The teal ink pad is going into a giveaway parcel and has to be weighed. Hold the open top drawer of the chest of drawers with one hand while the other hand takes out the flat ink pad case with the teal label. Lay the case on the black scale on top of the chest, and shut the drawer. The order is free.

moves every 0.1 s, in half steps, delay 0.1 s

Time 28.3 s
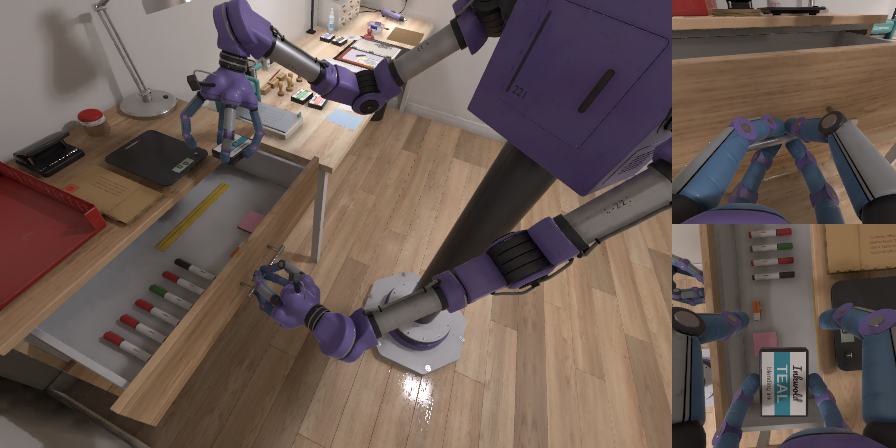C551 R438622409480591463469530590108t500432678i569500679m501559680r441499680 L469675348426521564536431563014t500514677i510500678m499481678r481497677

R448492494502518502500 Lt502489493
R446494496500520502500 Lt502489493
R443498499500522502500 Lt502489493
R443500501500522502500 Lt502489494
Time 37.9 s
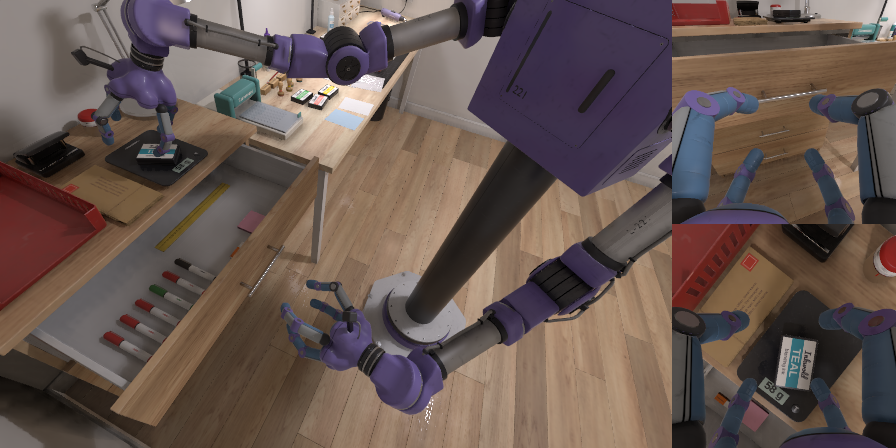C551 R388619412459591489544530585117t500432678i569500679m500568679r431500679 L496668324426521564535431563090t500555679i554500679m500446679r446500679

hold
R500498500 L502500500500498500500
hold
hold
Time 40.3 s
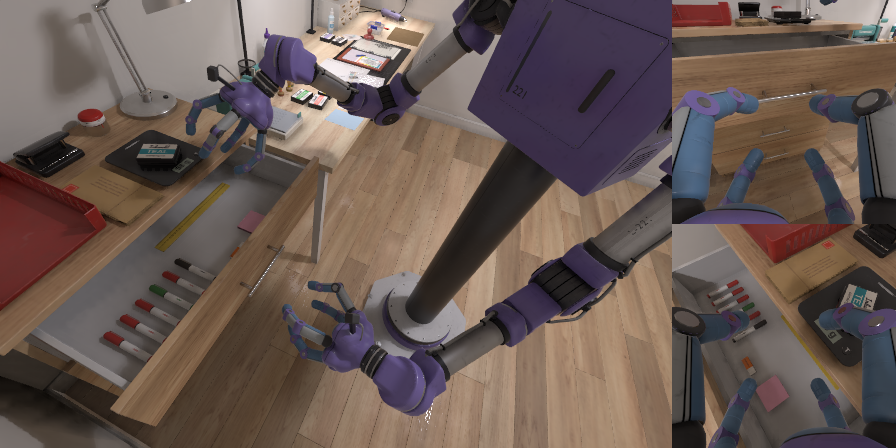C551 R440621404439568459503553585117t500432678i569500679m500568679r431500679 L497667324426521564535431563090t500555679i554500679m500446679r446500679

R605520496494488509500
R602522493493490507500
R598522492493490507500
R595526494495492507500
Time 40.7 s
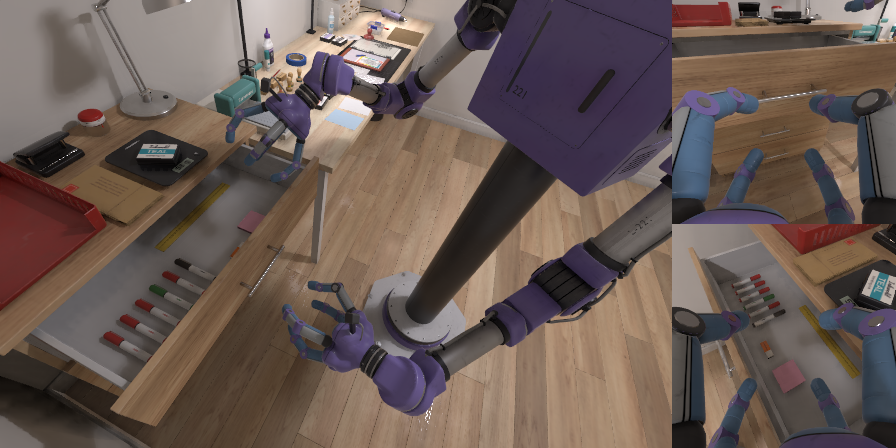C551 R463625403437561452492557582117t500432678i569500679m500568679r431500679 L497667324426521564535431563090t500555679i554500679m500446679r446500679

R586530494497494505500
R582532491496494503500
R575534488498496502500
R569538489
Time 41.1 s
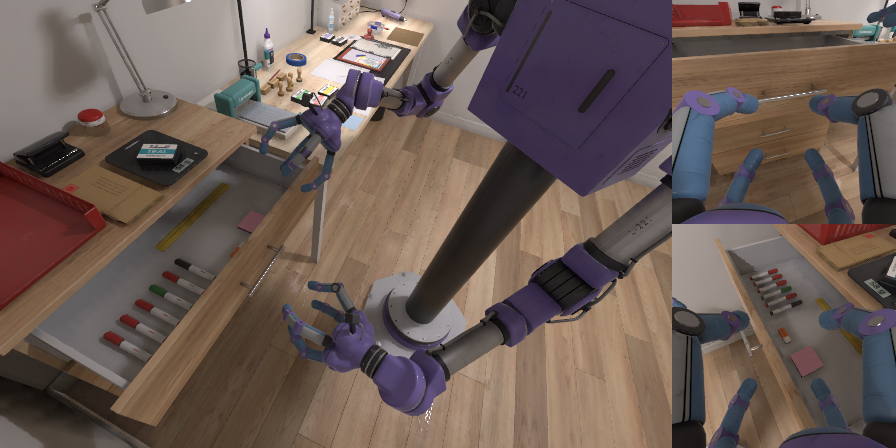C551 R482630401436557447486558580117t500432678i569500679m500568679r431500679 L497667324426521564535431563090t500555679i554500679m500446679r446500679

R561540488
R553544490
R545548489
R539550489
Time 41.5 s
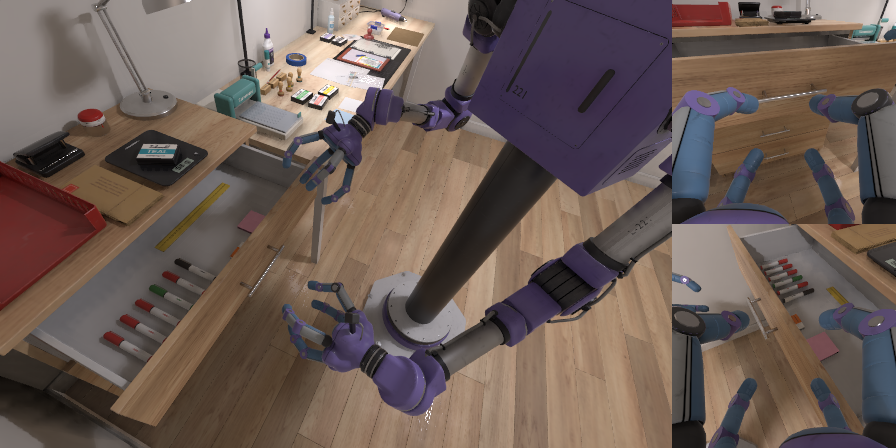C551 R496639399436556447485558580117t500432678i569500679m500568679r431500679 L497667324426521564535431563090t500555679i554500679m500446679r446500679

R531550490
R525552493
R519554494
R515554493
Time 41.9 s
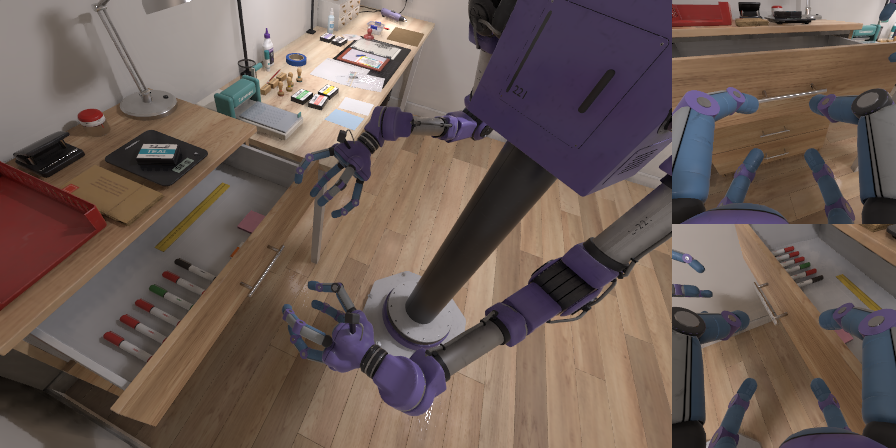C551 R502650397436556447485558580117t500432678i569500679m500568679r431500679 L497667324426521564535431563090t500555679i554500679m500446679r446500679

R511552494
R507550497
R506550499
R504548499
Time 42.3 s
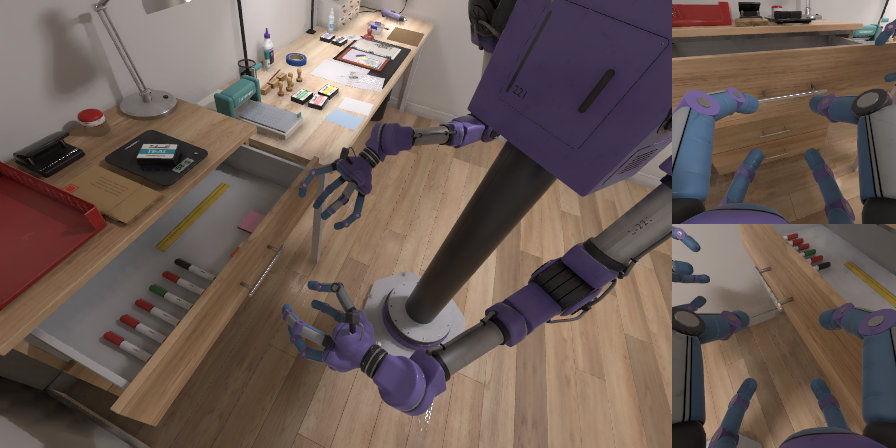C551 R505661396437556447485558580117t500432678i569500679m500568679r431500679 L497667324426521564535431563090t500555679i554500679m500446679r446500679

R500544498
R500540498
R500536500
R500534502
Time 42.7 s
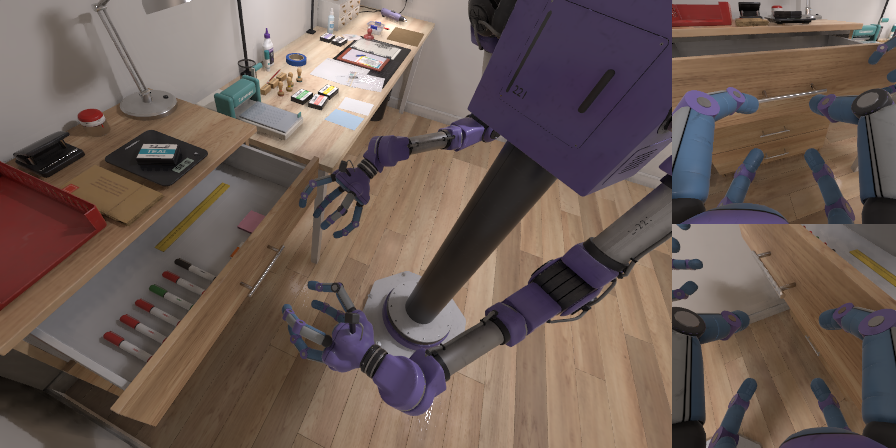C551 R505671395437556447485558580117t500432678i569500679m500568679r431500679 L497667324426521564535431563090t500555679i554500679m500446679r446500679

R498528500
R500524500
R500520500
R500516500
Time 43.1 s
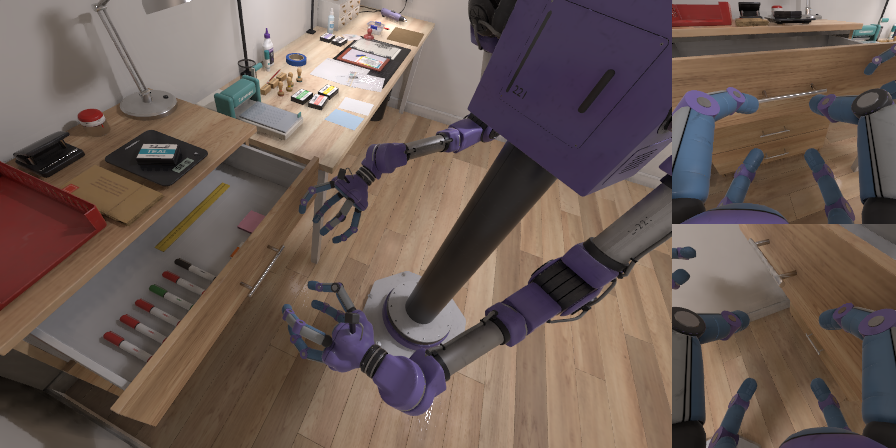C551 R505677395437556447485558580117t500432678i569500679m500568679r431500679 L497667324426521564535431563090t500555679i554500679m500446679r446500679

R500510500
R500506500
hold
hold
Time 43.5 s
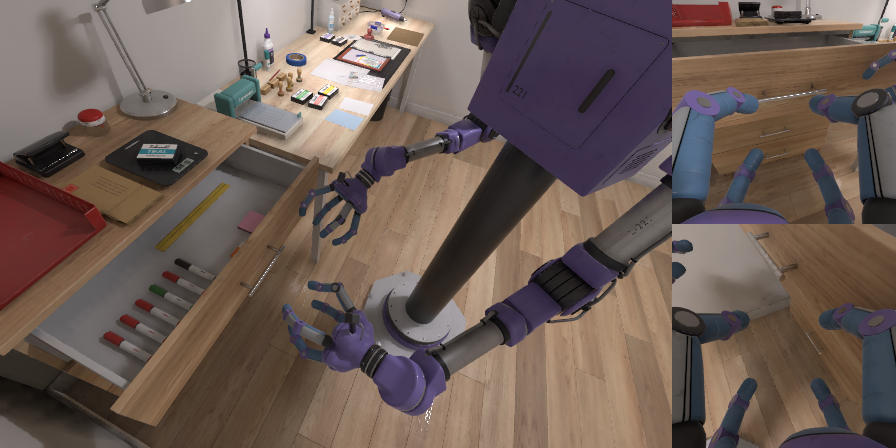C551 R505680395437556447485558580117t500432678i569500679m500568679r431500679 L497667324426521564535431563090t500555679i554500679m500446679r446500679

R500500500
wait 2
R498500500
R496500501
R494500503
R493500503
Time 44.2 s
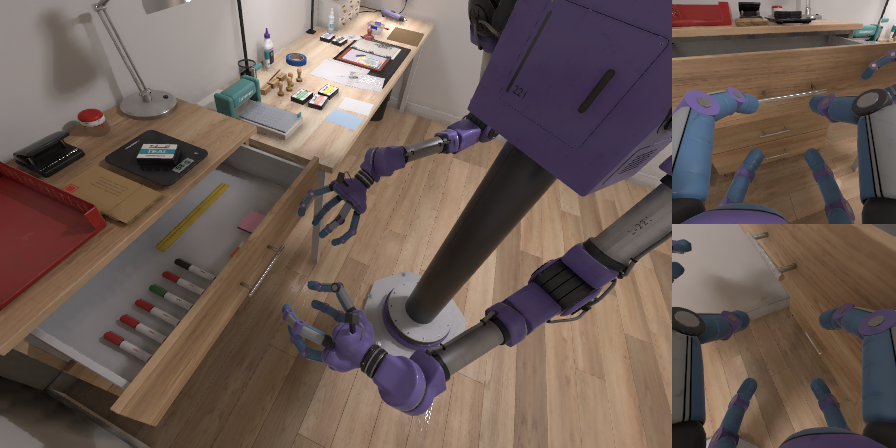C551 R505680395437556447485558580117t500432678i569500679m500568679r431500679 L497667324426521564535431563090t500555679i554500679m500446679r446500679

R491500504
R491500504
R491500506
R489500506
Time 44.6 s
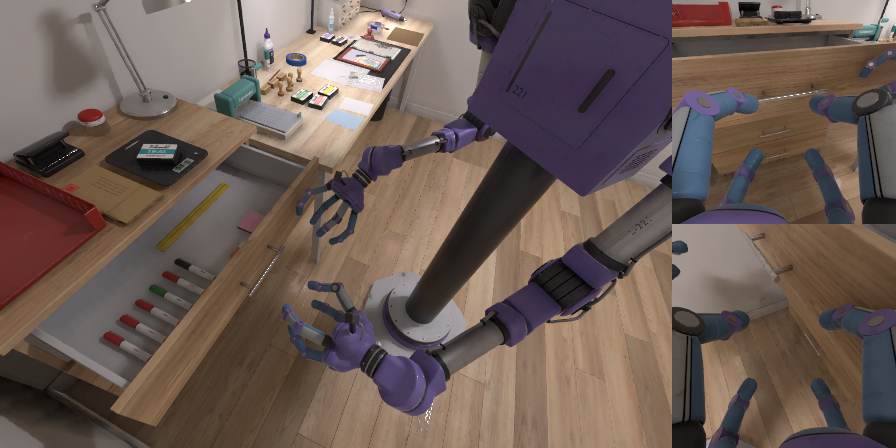C551 R503680396437556447485558580117t500432678i569500679m500568679r431500679 L497667324426521564535431563090t500555679i554500679m500446679r446500679

R487500507
R485502507
R485502507
R483500507
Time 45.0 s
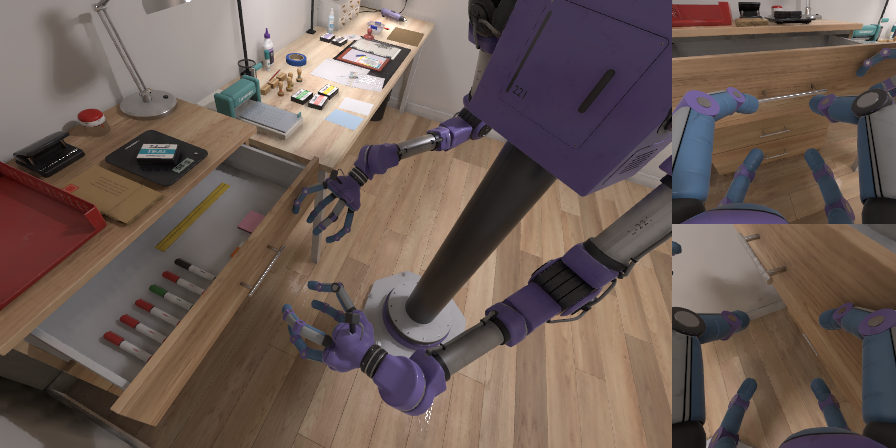C551 R500680398437556447485558580117t500432678i568499679m500568679r431500679 L497667324426521564535431563090t500555679i554500679m500446679r446500679

R479500508
R475500507i506504500
R473500507i511505501
R471500508i513506501
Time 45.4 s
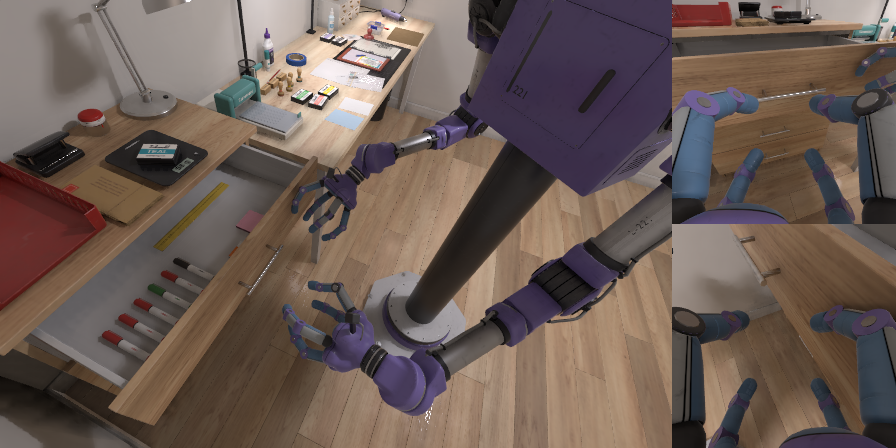C551 R497679400435555448484558580117t500432678i559495678m500568679r431500679 L497667324426521564535431563090t500555679i554500679m500446679r446500679

R469500508i515507501
R469500510i517508501
R469500510i518508500
R471500510i519509500
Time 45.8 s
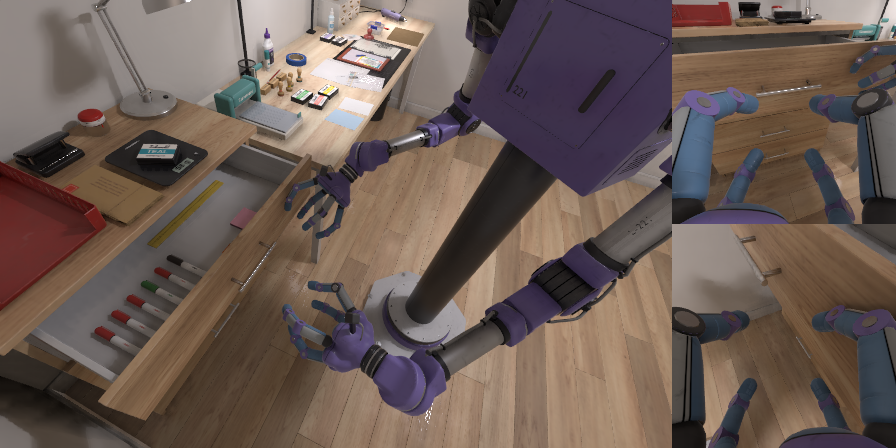C551 R492680402435555447484557580117t500432678i562496679m500568679r431500679 L497667324426521564535431563090t500555679i554500679m500446679r446500679

R471500510i519509499
R471500510i519509499
R472498511i519509499
R472498511i519509499
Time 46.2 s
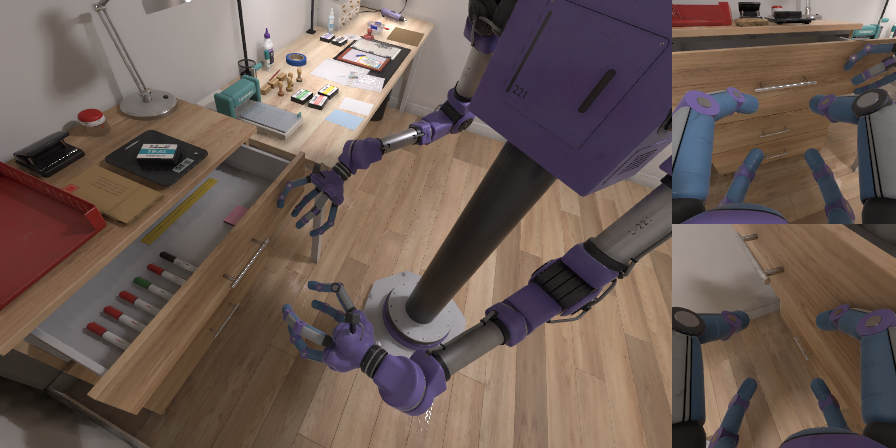C551 R487680403436556447484557580117t500432678i566499679m500568679r431500679 L497667324426521564535431563090t500555679i554500679m500446679r446500679

R472498511
R470498512i519508499
R470498512
R472498511
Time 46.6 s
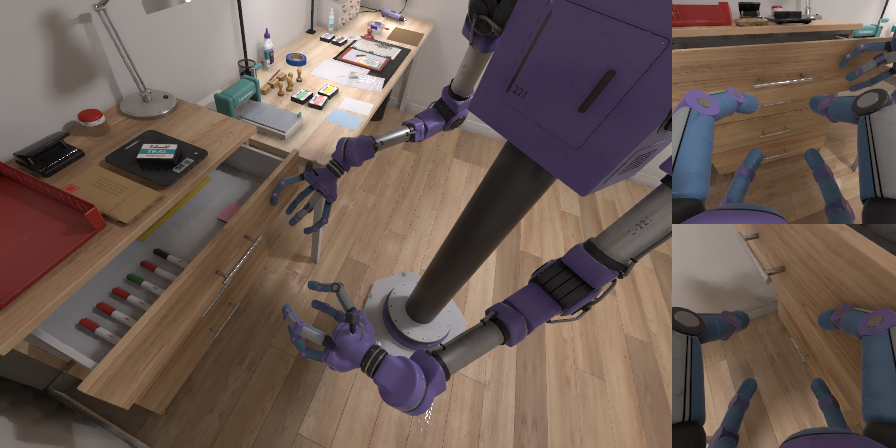C551 R482680406436556447484557580117t500432678i568500679m500568679r431500679 L497667324426521564535431563090t500555679i554500679m500446679r446500679

R472498511i518507498
R472498511
R472498511
R472496513
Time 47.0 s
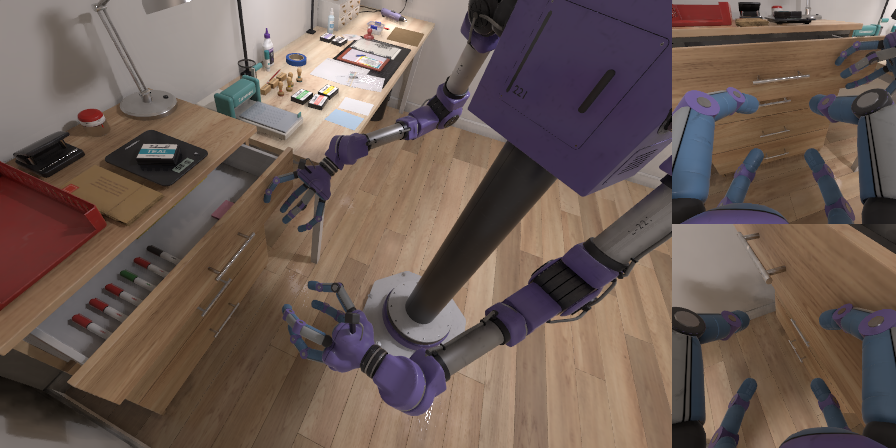C551 R477680408436556447484557580117t500432678i569501679m500568679r431500679 L497667324426521564535431563090t500555679i554500679m500446679r446500679

R472496513
R470496512
R472498511
R472498511i517506498
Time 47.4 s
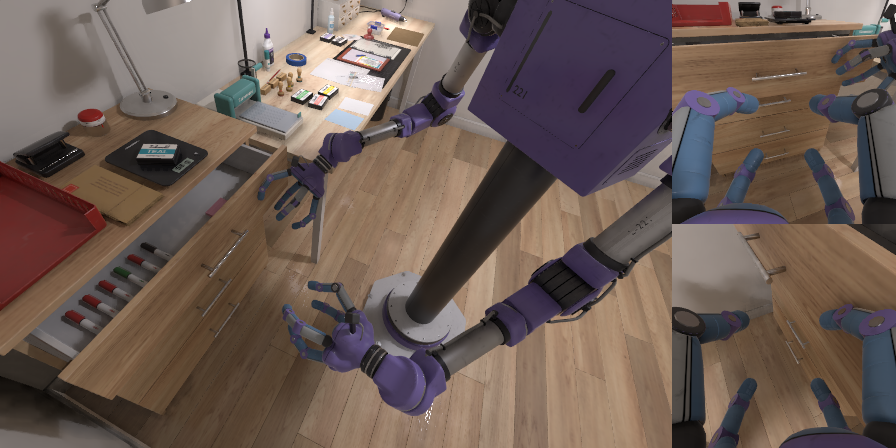C551 R472680410436556447484557580117t500432678i569501679m500568679r431500679 L497667324426521564535431563090t500555679i554500679m500446679r446500679

R472498513
R472498511i516506498
R472498511
R472496511i515505499
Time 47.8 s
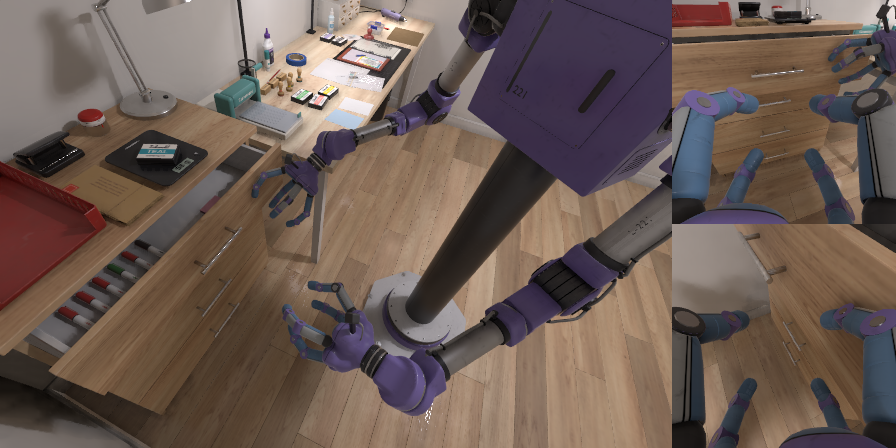C551 R467680412436556447484557580117t500432678i570501679m500568679r431500679 L497667324426521564535431563090t500555679i554500679m500446679r446500679

R472496513
R472496513
R472498513
R470498512
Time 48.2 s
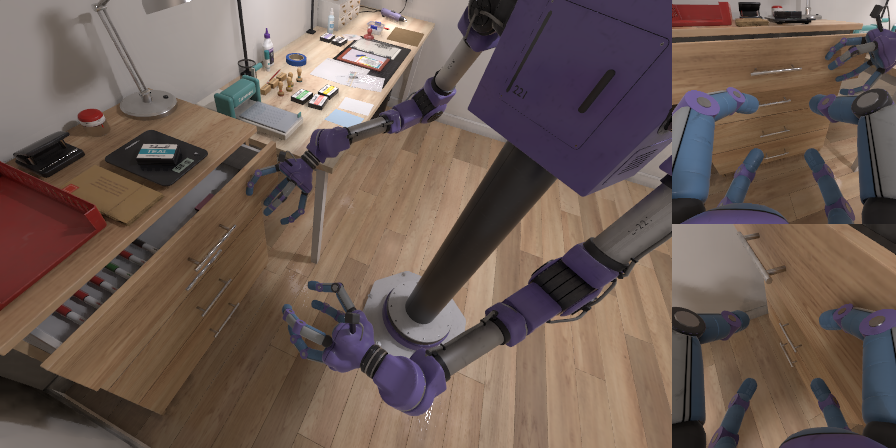C551 R463680414437556447484557580117t500432678i569500679m500568679r431500679 L497667324426521564535431563090t500555679i554500679m500446679r446500679

R472498511
R474496511
R476496511498500498500i515505499
R476496511
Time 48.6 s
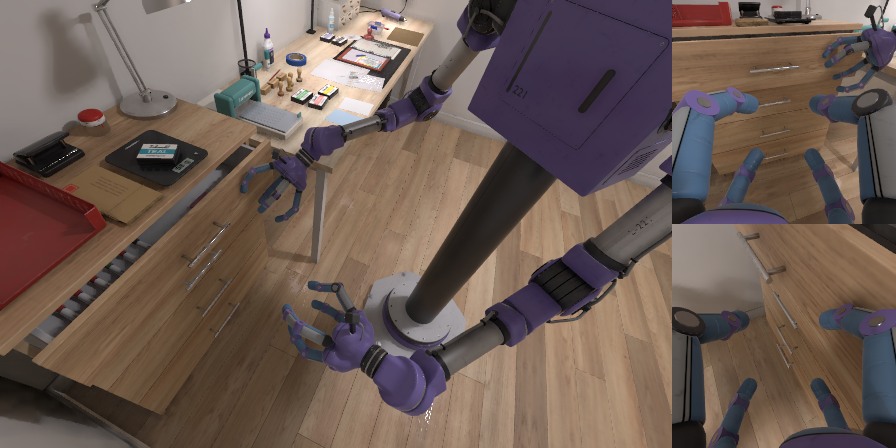C551 R458680416436556447484557580117t500432678i569500679m500568679r431500679 L497667324426521564535431563090t500555679i554500679m500446679r446500679

R478496510
R479496508
R481496508i515505499
R483496507
